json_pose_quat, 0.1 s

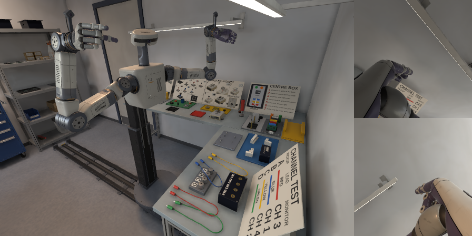R 378 -445 743, 75 64 -14, 65 -70 29, 72, tips 15 -12 123, 15 105 124, 6 44 75, -10 41 66, -21 39 60. L 510 244 721, 34 -93 -14, -92 -36 16, 96, tips 15 12 123, 21 -106 124, 4 -106 125, -13 -107 122, -28 -104 102. Base. Camera 923 -826 722, -54 72 -43, 81 58 -6
{"right": {"position": [0.378, -0.445, 0.743], "rotation": [0.133, -0.661, -0.363, -0.643], "gripper": 0.072, "thumb": [0.015, -0.012, 0.123], "index": [0.015, 0.105, 0.124], "middle": [0.006, 0.044, 0.075], "ring": [-0.010, 0.041, 0.066], "little": [-0.021, 0.039, 0.060]}, "left": {"position": [0.510, 0.244, 0.721], "rotation": [0.420, 0.652, -0.379, 0.504], "gripper": 0.096, "thumb": [0.015, 0.012, 0.123], "index": [0.021, -0.106, 0.124], "middle": [0.004, -0.106, 0.125], "ring": [-0.013, -0.107, 0.122], "little": [-0.028, -0.104, 0.102]}, "base": [0.000, 0.000, 0.000]}

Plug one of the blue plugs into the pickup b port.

{"right": {"position": [0.376, -0.445, 0.743], "gripper": 0.071, "index": [0.016, 0.106, 0.124], "middle": [0.006, 0.043, 0.075]}, "left": {"position": [0.509, 0.244, 0.722], "rotation": [0.420, 0.652, -0.380, 0.505]}, "base": [0.056, 0.001, -0.001]}
